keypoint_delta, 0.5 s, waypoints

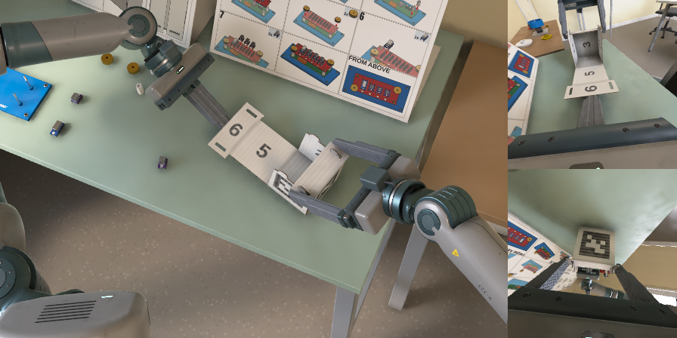R 47 1182 606, -67 50 55, -63 0 -78, 113. L -110 1259 733, 63 58 -51, -63 0 -78, 0. Base. Camera 1284, -5 89 46, 100 5 0

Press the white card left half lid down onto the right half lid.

R487493511508521487514520494 L507482494500499500500499500 B500500500
